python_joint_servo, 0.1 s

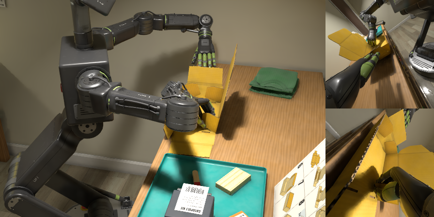R joints 95 43 -110 131 31 -65 42, 449 -105 863, 43 -30 -85, 59 81 1, 0, tips 19 40 124, 26 53 125, 4 50 124, -12 48 120, -27 49 109. L joints 92 43 -97 49 142 -93 -98, 534 286 913, -4 -17 -98, 22 96 -18, 29, tips 55 -104 75, 27 -144 97, 5 -152 104, -17 -144 97, -40 -121 88. Torso joints 342. Base. Camera 66 -1422 1732, 14 85 -50, 98 -17 -2
right.servo_j([1.652, 0.747, -1.916, 2.286, 0.548, -1.132, 0.732])
right.gripper.move(0.000)
right.move_thumb(0.019, 0.040, 0.124)
right.move_index(0.026, 0.053, 0.125)
right.move_middle(0.004, 0.050, 0.124)
right.move_ring(-0.012, 0.048, 0.120)
right.move_little(-0.027, 0.049, 0.109)
left.servo_j([1.603, 0.753, -1.701, 0.848, 2.475, -1.624, -1.715])
left.gripper.move(0.029)
left.move_thumb(0.055, -0.104, 0.075)
left.move_index(0.027, -0.144, 0.097)
left.move_middle(0.005, -0.152, 0.104)
left.move_ring(-0.017, -0.144, 0.097)
left.move_little(-0.040, -0.121, 0.088)
torso.move(0.342)
base.move(0.000, 0.000, 0.000)

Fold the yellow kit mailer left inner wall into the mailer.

right.servo_j([1.636, 0.744, -1.931, 2.280, 0.548, -1.120, 0.728])
right.move_thumb(0.019, 0.069, 0.109)
right.move_index(0.019, 0.036, 0.117)
right.move_middle(0.004, 0.045, 0.121)
right.move_ring(-0.012, 0.047, 0.120)
right.move_little(-0.027, 0.049, 0.108)
left.servo_j([1.613, 0.704, -1.693, 0.807, 2.468, -1.668, -1.725])
left.move_index(0.027, -0.143, 0.097)
left.move_middle(0.005, -0.152, 0.103)
left.move_ring(-0.018, -0.145, 0.097)
left.move_little(-0.040, -0.123, 0.085)
